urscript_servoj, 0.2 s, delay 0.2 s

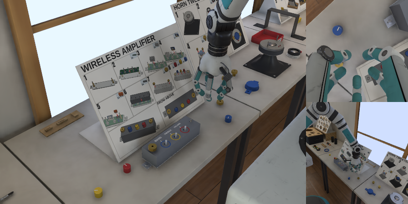R joints 31 38 108 0 34 -32, 498 -262 885, 0 0 -100, 100 1 0, 45, tips 0 -30 147, 29 -10 147, 18 25 147, -18 24 147, -29 -9 147. Torso joints 728. Base. Camera 14 549 1505, 55 -60 -58, -73 -68 0
servoj([0.5417, 0.6655, 1.8767, 0.0049, 0.5971, -0.5554])
rq_move(183)
set_thumb([0.000, -0.030, 0.147])
set_index([0.029, -0.010, 0.147])
set_middle([0.018, 0.025, 0.147])
set_ring([-0.018, 0.024, 0.147])
set_little([-0.029, -0.009, 0.147])
set_torso([0.728])
set_base([0.000, 0.000, 0.0000])

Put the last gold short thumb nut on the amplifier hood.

servoj([0.6183, 0.7470, 1.7723, 0.0006, 0.6186, -0.9193])
set_thumb([0.000, -0.031, 0.147])
set_middle([0.017, 0.024, 0.147])
set_little([-0.028, -0.009, 0.147])
